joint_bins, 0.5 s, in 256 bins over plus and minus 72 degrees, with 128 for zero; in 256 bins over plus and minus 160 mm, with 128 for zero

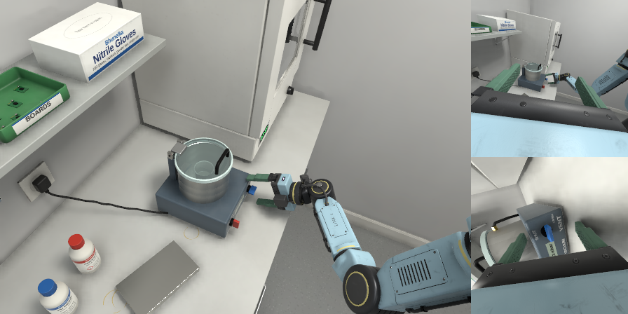R joints 17 -7 67 80 -133 61 5, 453 -479 909, 90 0 -43, -43 2 -90, 96. L joints 29 42 -16 123 109 -54 142, 399 98 1331, 19 -98 -7, -98 -18 -4, 110. Torso joints 480. Camera 337 116 1698, 21 -65 -73, -92 -39 8

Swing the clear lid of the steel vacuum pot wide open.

124 124 131 141 126 136 132 223 128 128 128 128 128 128 128 255 128
